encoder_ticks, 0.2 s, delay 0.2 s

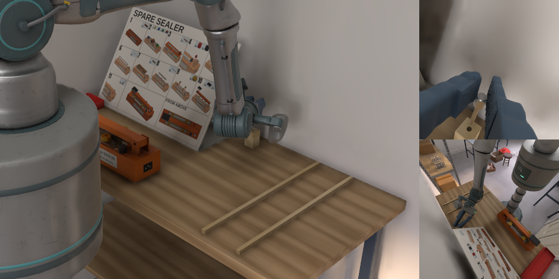R joints -1 83 85 147 66 7, 765 133 121, 83 51 -24, 52 -85 -1, 12. Torso joints 404. Base. Camera -418 -1043 895, 58 67 -47, 77 -64 4
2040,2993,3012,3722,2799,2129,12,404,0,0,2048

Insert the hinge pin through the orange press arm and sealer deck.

2039,2991,3015,3723,2800,2125,8,404,0,0,2048
